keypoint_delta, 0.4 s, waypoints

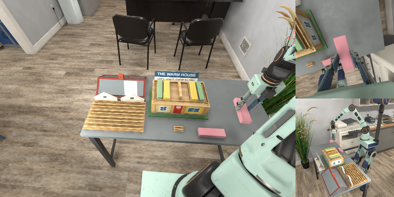R 471 560 397, 0 100 0, 99 0 -14, 43. Base. Camera 729, 0 78 63, 100 0 0

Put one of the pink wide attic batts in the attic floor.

R374481581505501497494501503 B500500500
